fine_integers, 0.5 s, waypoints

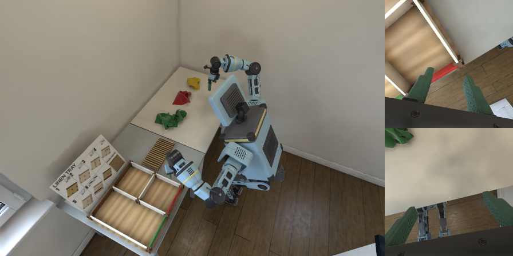R 473 -267 1120, 0 0 -100, 0 -100 0, 110. L 378 516 990, 0 0 -100, -71 -71 0, 50. Base. Camera 48 1035 2191, 26 -59 -77, -89 -45 4
47322,-26668,112002,-31408,2,-4,11000,37765,51639,98975,-28993,12047,30,5028,0,0,0

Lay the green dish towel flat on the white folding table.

47356,-26576,112008,-31416,0,-1,11000,37795,51721,98921,-29002,12049,29,5028,93,-5676,0
